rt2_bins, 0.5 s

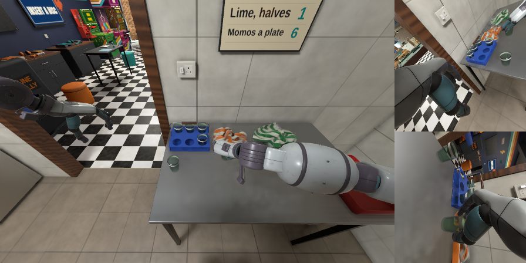R 601 -152 954, 52 -32 -79, 53 85 1, 50, tips 22 21 153, 30 90 154, 5 93 154. L 580 431 1115, 0 0 -100, -82 57 0, 80, tips 22 -8 153, 30 -108 155, 5 -108 154. Base. Head 0 43. Camera 166 -1 1502, 73 0 -68, 0 -100 0

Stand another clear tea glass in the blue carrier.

0 126 209 146 128 128 128 180 128 128 128 128 128 128 128 128 128 128 128 128 128 128 128 85 128 128 128 128 128 128 128 128 128 128 128 128 128 128
